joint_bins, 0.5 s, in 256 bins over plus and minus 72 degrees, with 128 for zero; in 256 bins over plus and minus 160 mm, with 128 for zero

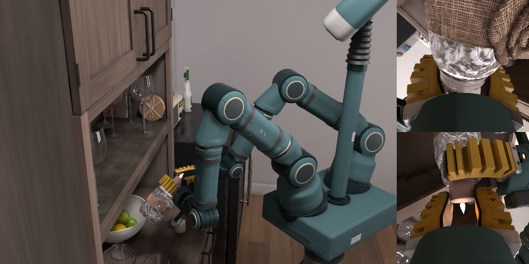R joints -70 68 -8 103 -22 -66 9, 277 462 273, 8 100 4, -100 8 0, 34. L joints 78 21 -8 134 -89 -91 -46, 284 494 252, 100 -8 0, 5 64 76, 57. Torso joints 180. Camera -748 1125 970, 75 -53 -40, -58 -82 0

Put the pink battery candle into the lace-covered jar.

128 130 128 125 128 129 128 143 128 128 128 128 128 128 128 139 128
